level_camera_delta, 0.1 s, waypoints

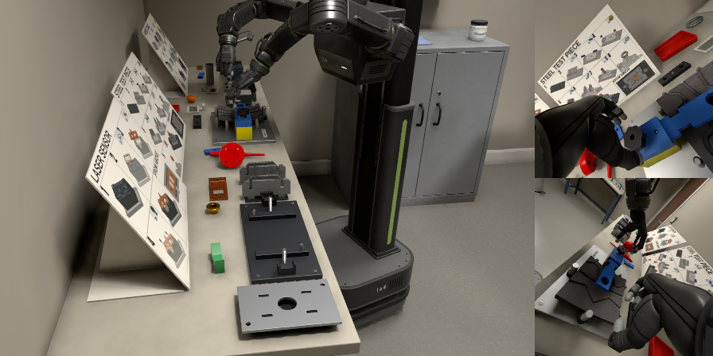R -132 508 1722, 0 100 1, -8 1 -100, 20, tips 13 17 90, 14 62 92, 5 37 62, -8 34 55, -18 33 50. L -79 523 1497, 0 100 0, 97 0 25, 55, tips 12 -6 105, 18 -73 105, 3 -73 105, -11 -73 102, -22 -72 92. Base. Camera 644, 0 47 88, 100 0 0

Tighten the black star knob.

R500500500500500500501t500500500i500500500m500500500r500500500l500500500 L500500499499478501499t501500500i500500500m500500500r500500500l499497499 B500499500
